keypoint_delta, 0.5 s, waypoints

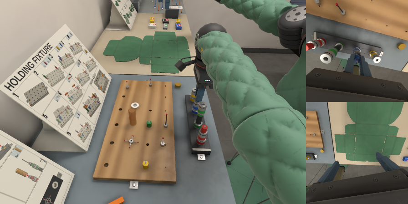R 54 243 985, 0 100 0, -22 0 98, 110. L 167 427 506, 0 100 0, 3 0 100, 17. Base. Camera 516, 0 67 74, 100 -1 0

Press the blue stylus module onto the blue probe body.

R500500500 L500518499500501484501501517 B500500500
